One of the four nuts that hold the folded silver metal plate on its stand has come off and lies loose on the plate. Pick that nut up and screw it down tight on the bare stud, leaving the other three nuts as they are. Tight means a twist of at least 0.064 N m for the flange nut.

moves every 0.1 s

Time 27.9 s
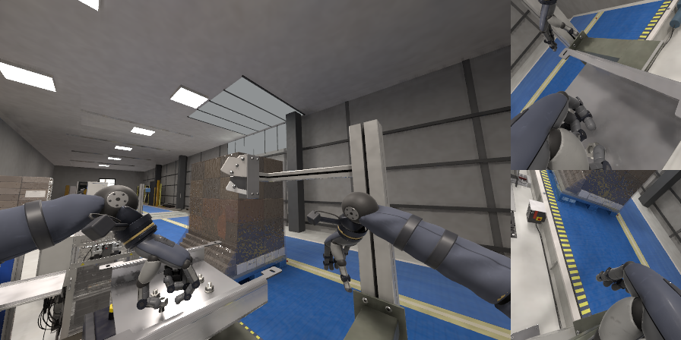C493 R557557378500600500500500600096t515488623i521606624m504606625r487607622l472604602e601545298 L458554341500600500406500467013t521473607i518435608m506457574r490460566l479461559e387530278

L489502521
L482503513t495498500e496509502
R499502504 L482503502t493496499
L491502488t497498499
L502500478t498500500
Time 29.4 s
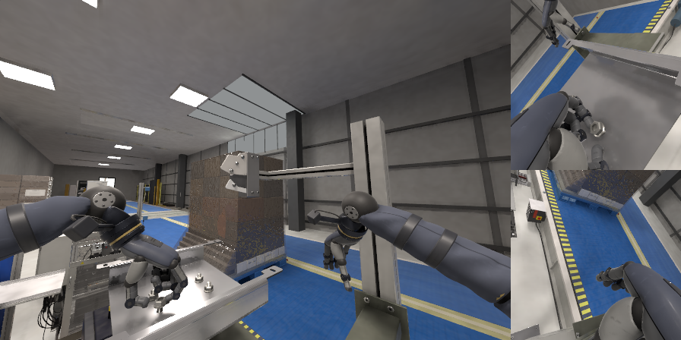C493 R557557378500600500501500600096t515488623i521606624m504606625r487607622l472604602e601545296 L452554339501600500406501466012t516471607i517431609m506457574r490460566l479461559e384533274

L515498483
L517499496i501504498
R500500500 L511500512
L502501523
L491501521
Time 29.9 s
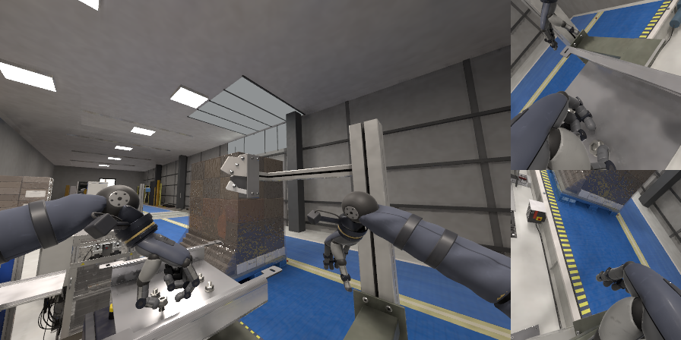C493 R557557378500600500501500600096t515488623i521606624m504606625r487607622l472604602e601545298 L457554342500600500406500466015t523476608i518435607m506457574r490460566l479461559e388531279

L483502518
R499501503 L488502512t496495498
Lt499499499
hold
R501499497
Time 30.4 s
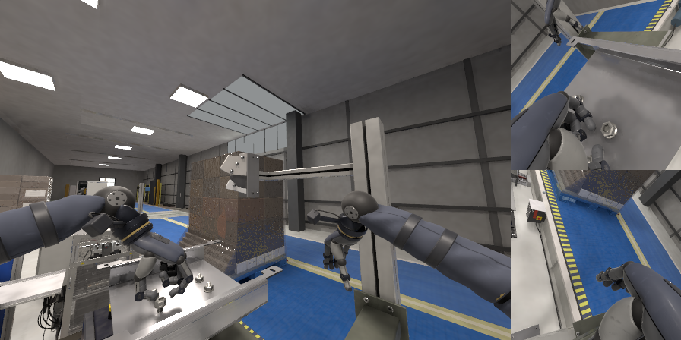C493 R557557378500600500501500600096t515488623i521606624m504606625r487607622l472604602e601545297 L453554345500600500406500467011t517471606i518435607m506457574r490460566l479461559e387532279

L499499497
L495501492
L493502485t501500500
L500501480
L510500478i500501500
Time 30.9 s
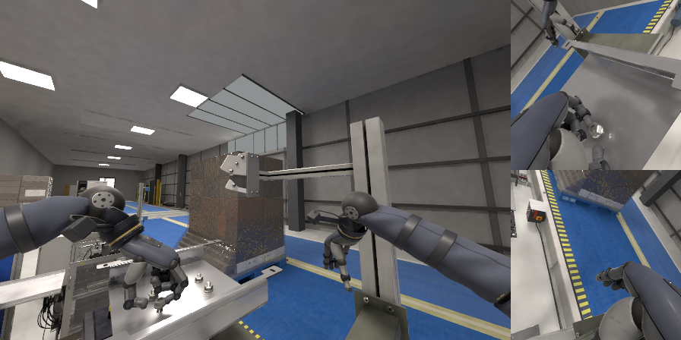C493 R557557378500600500501500600096t515488623i521606624m504606625r487607622l472604602e601545296 L453555339500600500406500466013t518471606i517431608m506457574r490460566l479461559e384532274

L517500486i501505499
L518499501i501504499
L510500515i500501500e511499515
L499501523
L488501519
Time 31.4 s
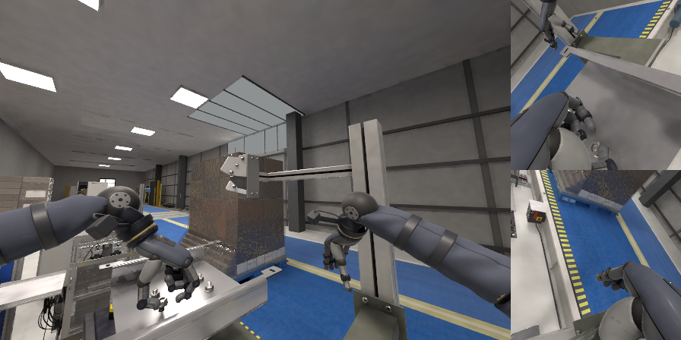C493 R557557378500600501501499600096t515488623i521606624m504606625r487607622l472604602e601545298 L457554343500600500406500467014t526474607i518435608m506457574r490460566l479461559e387531280

L480501511t495498500
L483502499t493497499
R499501503 L491502485t497499499
L504500479
L514499479
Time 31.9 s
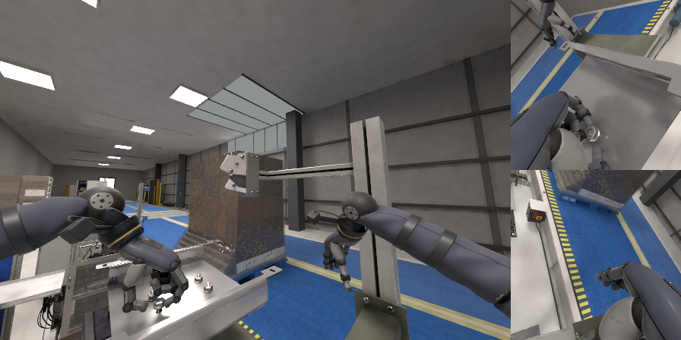C493 R557557378500600500501500600096t515488623i521606624m504606625r487607622l472604602e601545296 L454555337500600500406500466012t517471606i517432609m506457574r490460566l479461559e383533274

R500497495 L516498492t501500500i501505498
L514498509i500502499
L504501522i500501500
L493502525i500499500
L484502516t495499500
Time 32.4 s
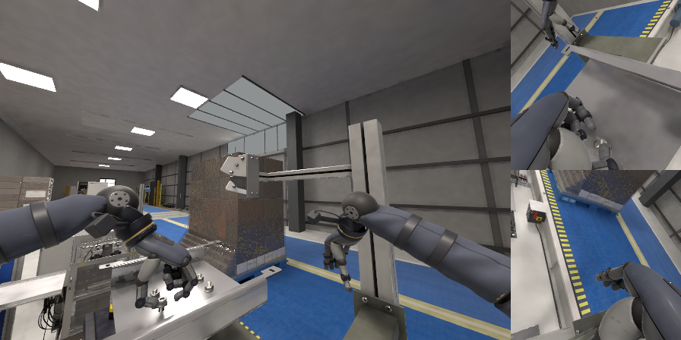C493 R557557379500600501501499600096t515488623i521606624m504606625r487607622l472604602e601545298 L455554344500600500406500466013t524474608i518435608m506457574r490460566l479461559e387531280

R498501503 L480503508
L487502493t495498499
L497500480t499500500
R501499497 L509499478i500501500
L518499482t501500500
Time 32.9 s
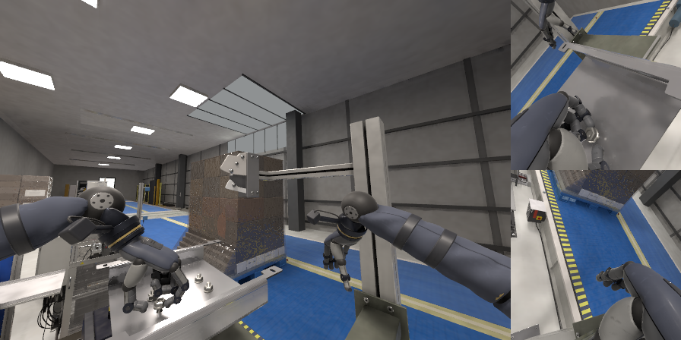C493 R557557378500600500501500600096t515488623i521606624m504606625r487607622l472604602e601545297 L454555337500600500406500466012t517472606i517433608m506457574r490460566l479461559e383533274

L517499498i501505499
L510500514i500501500
L499502523
L489502522
R500501502 L482503513t495498500
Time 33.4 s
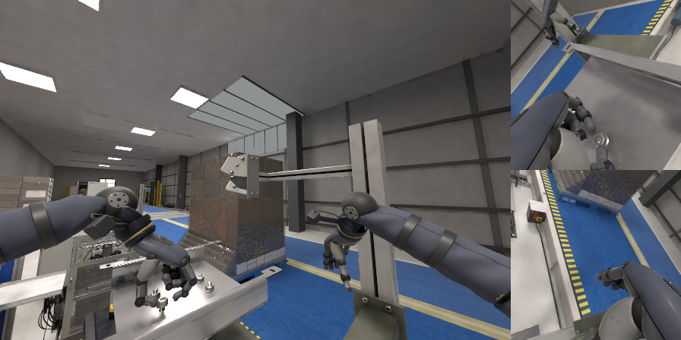C493 R557557379500600501501499600096t515488623i521606624m504606625r487607622l472604602e601545298 L455554344500600501406500466012t519473607i517435608m506457574r490460566l479461559e387531279

L483502501t494497499
L491501487t498499500
L502499477t499500500
R501498496 L513498479t501500500
L518499488e503498504
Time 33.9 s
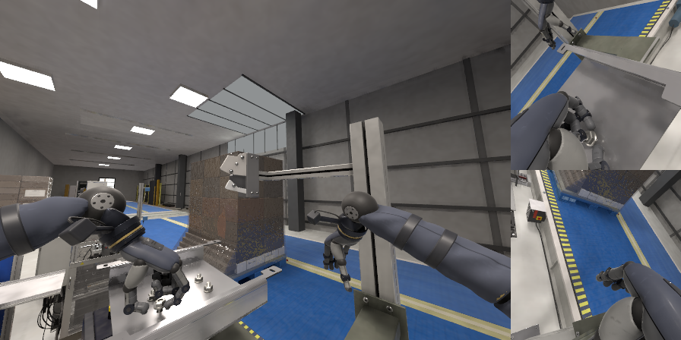C493 R557557378500600500501500600096t515488623i521606624m504606625r487607622l472604602e601545297 L455555337500600500406500466012t517472607i517434608m506457574r490460566l479461559e384532274

L514499506i501503499
L507501521i500501500
L495503524
L485503519
L482503509t494497499
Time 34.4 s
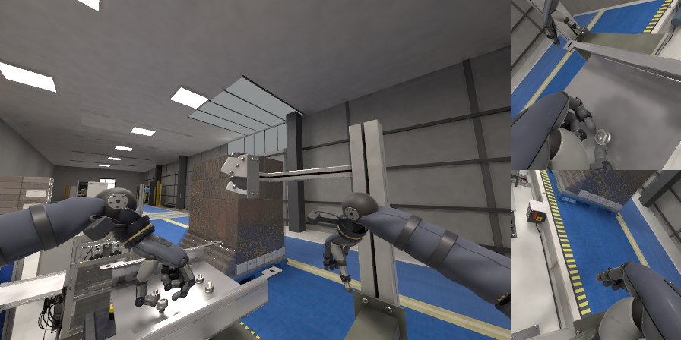C493 R557557378500600500501500600096t515488623i521606624m504606625r487607622l472604602e601545298 L454555345500600500406500466012t519472607i517435608m506457574r490460566l479461559e387532280

R500501503 L485502494t496498499
L495499481t499499500
L507497476
R500498496 L516498482t501500500
L518499495i501505498
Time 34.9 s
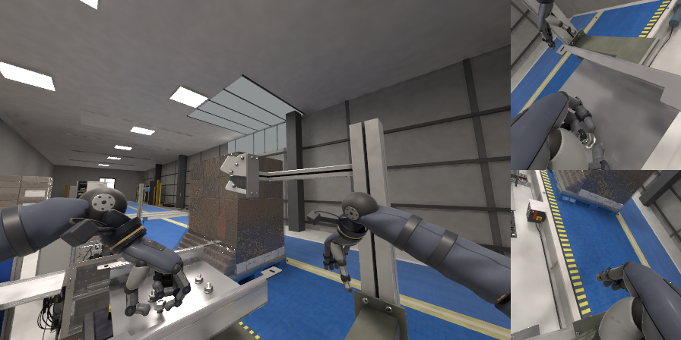C493 R557557378500600500501500600096t515488623i521606624m504606625r487607622l472604602e601545298 L456555337500600500406500466011t517471607i517434608m506457574r490460566l479461559e384533275

L512499512
L503500523
L492501521
L483502517
L487502512t494495498i500499500
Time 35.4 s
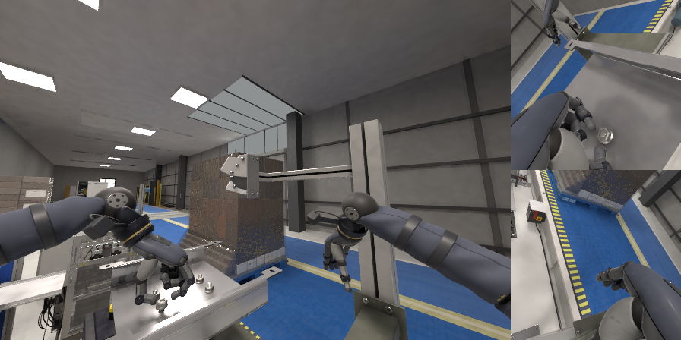C493 R557557378500600500501500600096t515488623i521606624m504606625r487607622l472604602e601545298 L453555345500600500406500466012t518472607i518435608m506457574r490460566l479461559e387532279

R500501502
hold
Lt500501500
L500499497
R499500500 Lt501501500
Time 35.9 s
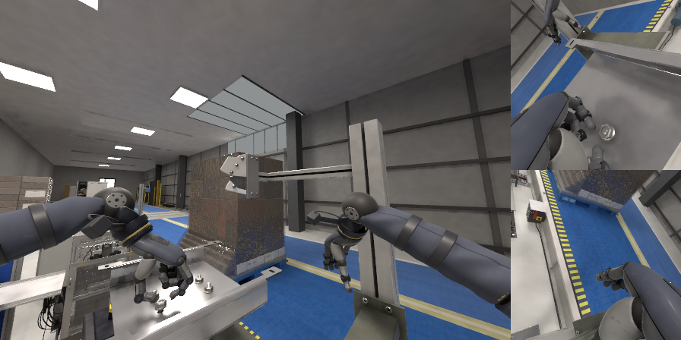C493 R557557378500600500501500600096t515488623i521606624m504606625r487607622l472604602e601545298 L453555345500600500406500467012t517472606i518434608m506457574r490460566l479461559e387532279

hold
L499501501
hold
hold
L500499499
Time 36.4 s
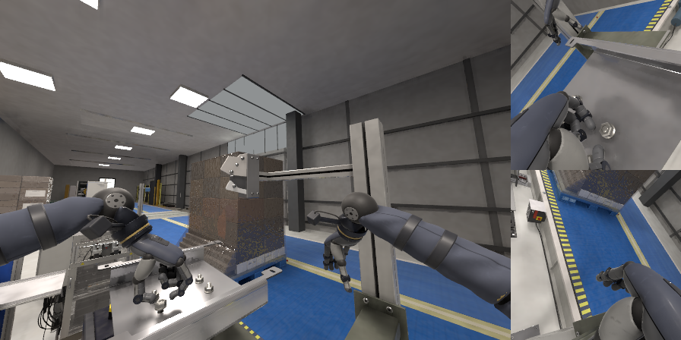C493 R557557378500600500501500600096t515488623i521606624m504606625r487607622l472604602e601545297 L453555345500600500406500466012t518472606i518434608m506457574r490460566l479461559e387532279

hold
L497500495
L493501487
L496501481
L505500477i500501500
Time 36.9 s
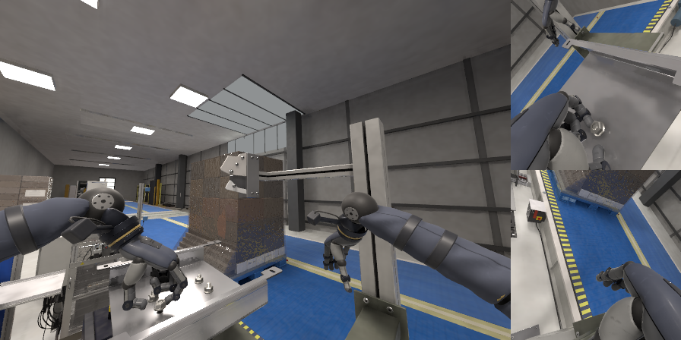C493 R557558378500600500501500600096t515488623i521606624m504606625r487607622l472604602e601545296 L452555339501600500406501466014t518472606i517429609m506457574r490460566l479461559e384533274

L514500481
L517500495i501507498
L513500510i500503499
L504502522i500501500
L493502523i500499500
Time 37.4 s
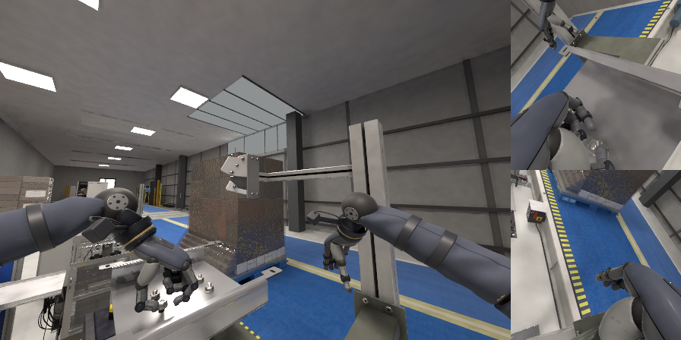C493 R557557378500600500501500600096t515488623i521606624m504606625r487607622l472604602e601545298 L457555341500600500406500467013t522474607i518436607m506457574r490460566l479461559e387531278

L483501516t495498500
L483502504t494497499i500499500e492509497
L488501489
L498499479t500499500
L510498478i500501500
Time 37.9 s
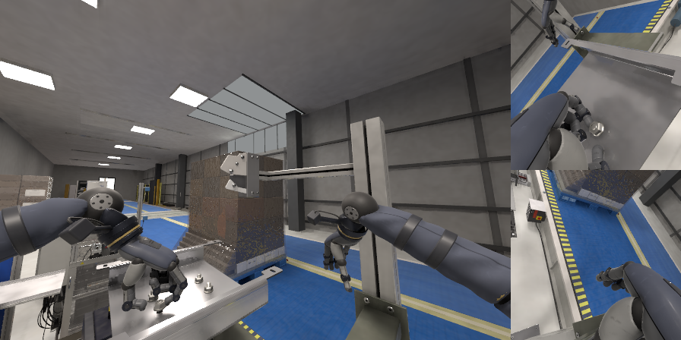C493 R557558378500600500501500600096t515488623i521606624m504606625r487607622l472604602e601545296 L452555339501600500406500466014t517472607i517429609m506457574r490460566l479461559e383534274

L517499485t501500500
L516500501i501506499
R500500500 L509501515i500502500
L499502523i500500499
L489501520i500499500
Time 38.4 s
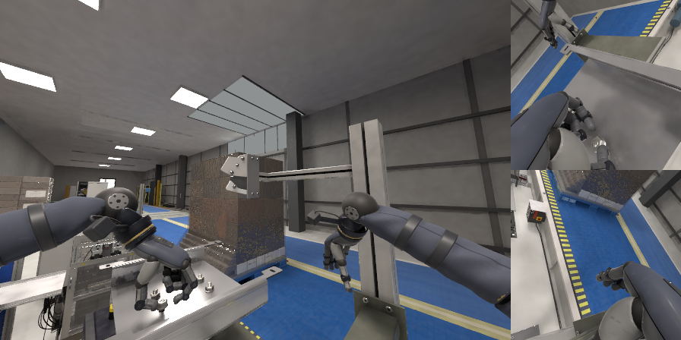C493 R557557378500600500500500600096t515488623i521606624m504606625r487607622l472604602e601545298 L456555343500600500406500466013t521474608i518435607m506457574r490460566l479461559e387532279

R500501503 L482502511t494497499
L485501497t497498499
L494500482
L504499476t501500500
L514499480t501500500
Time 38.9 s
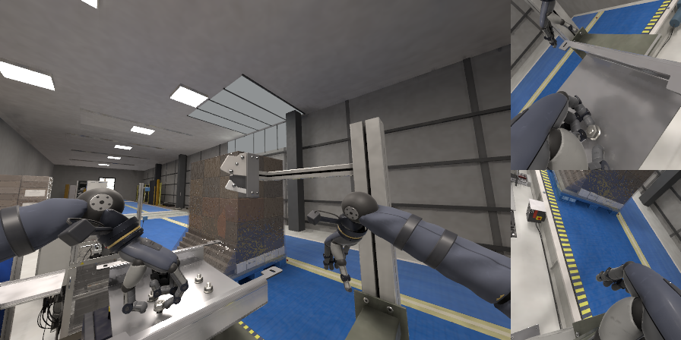C493 R557557378500600500501500600096t515488623i521606624m504606625r487607622l472604602e601545297 L453556338500600500406500466013t517471606i517431609m506457574r490460566l479461559e383533274

L517499492i501506498
L516499509
R500501501 L507501520i500501500
L495502523
L485502518
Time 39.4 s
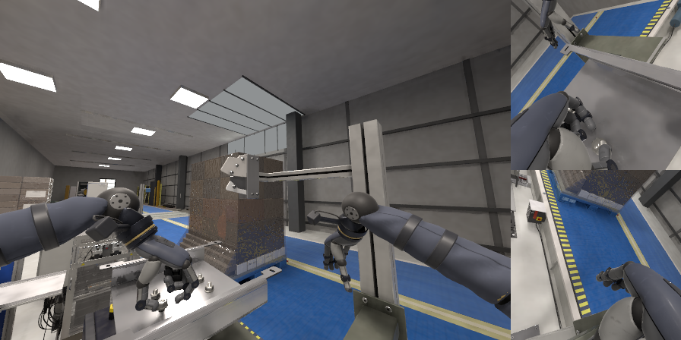C493 R557557378500600501501499600096t515488623i521606624m504606625r487607622l472604602e601545299 L456555344500600500406500466014t523475608i518435608m506457574r490460566l479461559e387531280

L480503509t491496498
R499502505 L486503496t495497498
L497500482t499499500
L508498477t501500500
L517498482
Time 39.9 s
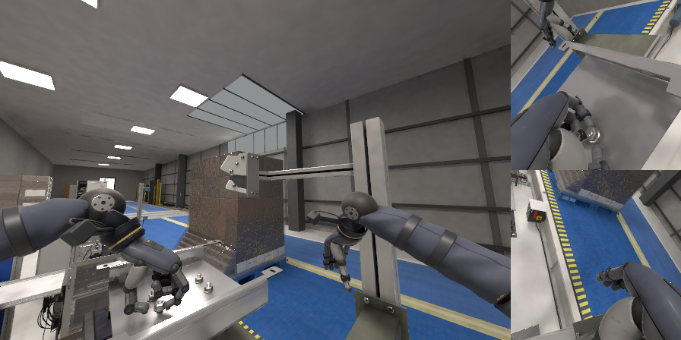C493 R557557378500600500501500600096t515488623i521606624m504606625r487607622l472604602e601545297 L454556338500600500406500466011t517471606i517433609m506457574r490460566l479461559e384533274

R501498496 L516499496i501504498
L510500514i500501499
L501502523
L490503522
L482503515t495498500e496509503
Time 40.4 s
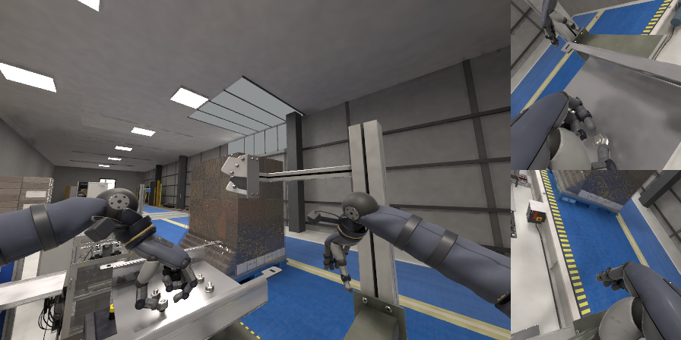C493 R557557379500600501501499600096t515488623i521606624m504606625r487607622l472604602e601545299 L455555344500600501406500466012t521473607i518435607m506457574r490460566l479461559e387531280

R499502505 L481503503t493497499
L489502489
L501499477t499500500
R501498495 L512498478
L519499486i501505499
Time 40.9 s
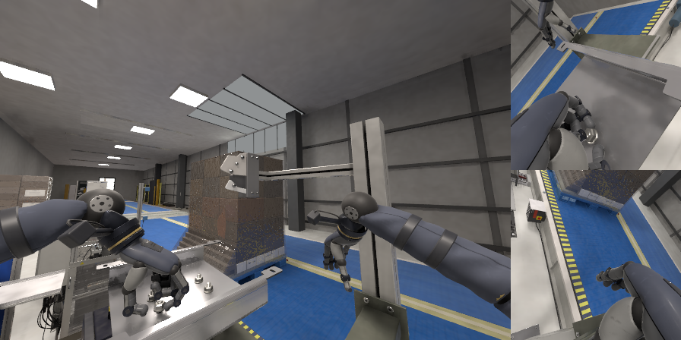C493 R557557378500600500501500600096t515488623i521606624m504606625r487607622l472604602e601545297 L454556337500600500406500466011t517471607i517433608m506457574r490460566l479461559e383534274

L516499502i501504499
L507500519i500501500
L496502524
L486502520
L485502515
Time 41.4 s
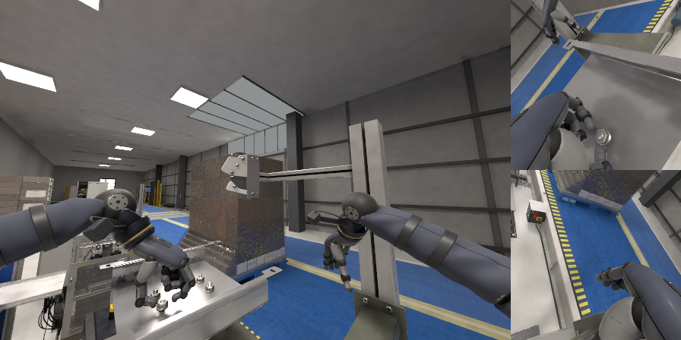C493 R557557378500600500501500600096t515488623i521606624m504606625r487607622l472604602e602545298 L454556345500600500406500466012t518472607i517435608m506457574r490460566l479461559e387532279

R500501503 L493501507t497498499
hold
Lt500500499
L500498497t501500500
hold
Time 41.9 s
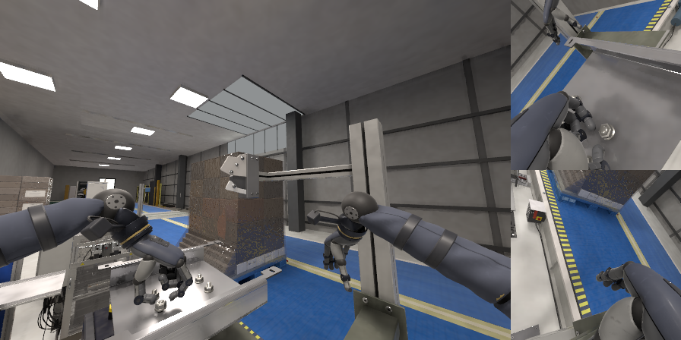C493 R557557378500600500501500600096t515488623i521606624m504606625r487607622l472604602e601545298 L453555345500600500406500466011t517471606i517435608m506457574r490460566l479461559e387533279

R500501501
L500500502
hold
hold
L500500499
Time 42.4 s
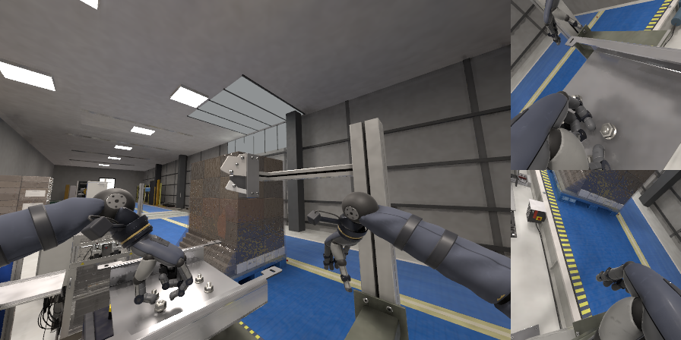C493 R557557378500600500501500600096t515488623i521606624m504606625r487607622l472604602e601545297 L453555345500600500406500466011t518471606i517435608m506457574r490460566l479461559e387533279

R499499499
L498500499
L494500491
L492501483
L500500479
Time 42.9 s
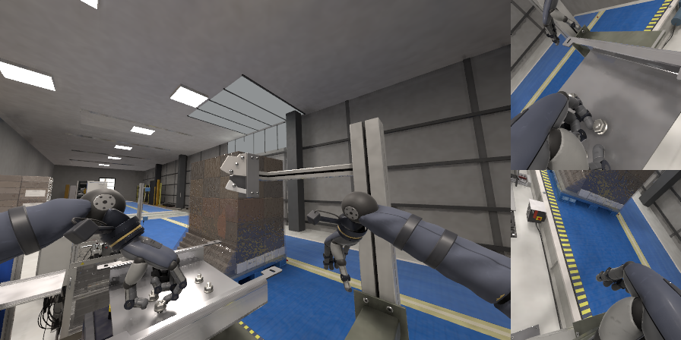C493 R557557378500600500501500600096t515488623i521606624m504606625r487607622l472604602e601545297 L451555341501600501406501466013t518471606i517431609m506457574r490460566l479461559e384534275

L510500478
L517500486
R500498496 L517499500i501505498
L509500515
L499501524i500501500
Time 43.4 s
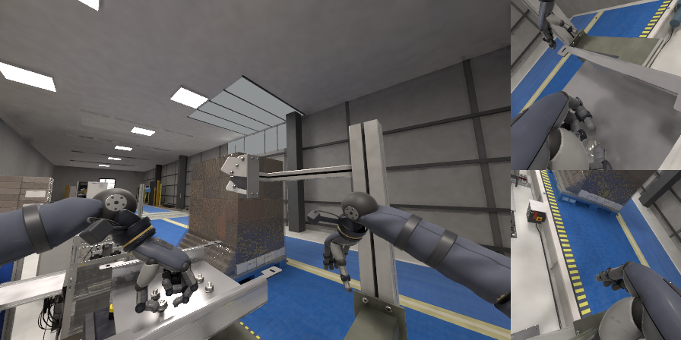C493 R557557378500600500501500600096t515488623i521606624m504606625r487607622l472604602e601545298 L457555341500600500406500467013t522474607i518435607m506457574r490460566l479461559e386532278

L488501520i500499501
L481503512t494496499
R500502503 L485502496t497498499
L493500481
R500498496 L505499476
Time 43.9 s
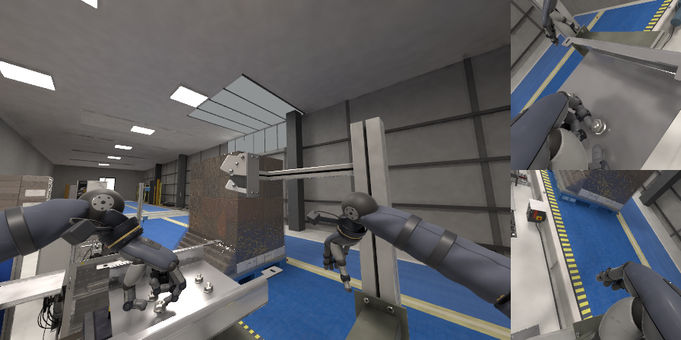C493 R557558378500600500501500600096t515488623i521606624m504606625r487607622l472604602e601545296 L451556340501600500406501466013t517471606i516429610m506457574r490460566l479461559e384533274

L515499480
L517499493i501507498
L514499509
L504501520t501500500i500501499e510501514
L493502523
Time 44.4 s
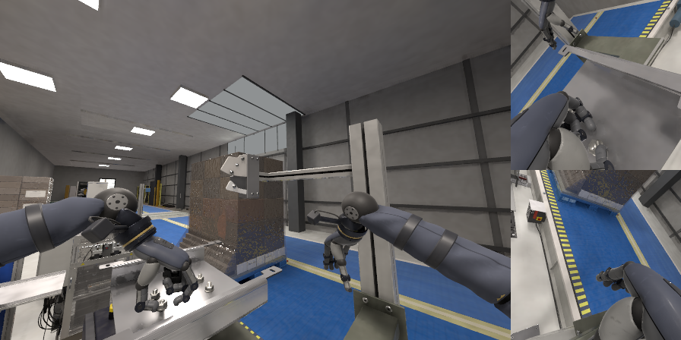C493 R557557378500600500501500600096t515488623i521606624m504606625r487607622l472604602e601545298 L457555342500600500406500467014t522475607i518435607m506457574r490460566l479461559e387532279

L484502517i500499500
L482502506t495497498
L488500490t498499499
R500499498 L497498477
L509498477t501500500
